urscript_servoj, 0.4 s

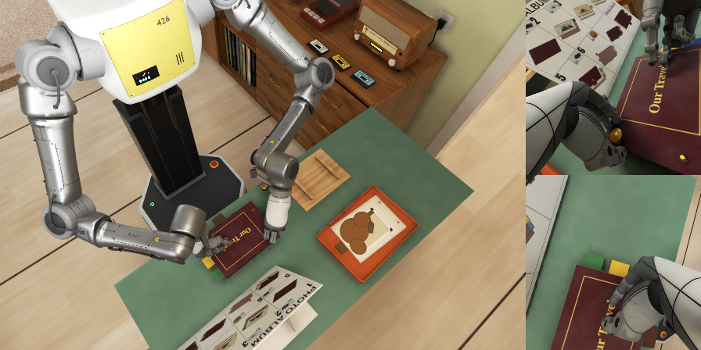R joints 22 30 -30 99 -138 94 -33, 520 -110 55, 24 67 -70, -23 -66 -71, 10, tips 16 32 134, 16 69 135, 6 47 80, -11 44 71. L joints 37 36 -68 105 27 -52 35, 562 45 48, -2 0 -100, -71 70 1, 36, tips 14 -25 134, 26 -77 136, 7 -77 135, -11 -43 71. Torso joints 846. Base. Camera 851 -241 1108, -38 32 -87, 63 78 1
servoj([0.3855, 0.5241, -0.5184, 1.7252, -2.4105, 1.6367, -0.5745]) # right
rq_move(231) # right
set_thumb([0.016, 0.032, 0.134]) # right
set_index([0.016, 0.069, 0.135]) # right
set_middle([0.006, 0.047, 0.080]) # right
set_ring([-0.011, 0.044, 0.071]) # right
servoj([0.6391, 0.6335, -1.1920, 1.8396, 0.4770, -0.9101, 0.6108]) # left
rq_move(167) # left
set_thumb([0.014, -0.025, 0.134]) # left
set_index([0.026, -0.077, 0.136]) # left
set_middle([0.007, -0.077, 0.135]) # left
set_ring([-0.011, -0.043, 0.071]) # left
set_torso([0.846])
set_base([0.000, 0.000, 0.0000])

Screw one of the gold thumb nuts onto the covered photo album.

servoj([0.3814, 0.5188, -0.5219, 1.7092, -2.4145, 1.6262, -0.5792]) # right
rq_move(200) # right
set_thumb([0.016, 0.033, 0.134]) # right
set_index([0.013, 0.094, 0.137]) # right
servoj([0.4409, 0.3153, -1.0146, 1.7535, -0.0786, -1.4874, 1.2754]) # left
set_thumb([0.014, -0.024, 0.134]) # left
set_base([0.000, 0.000, 0.0003])
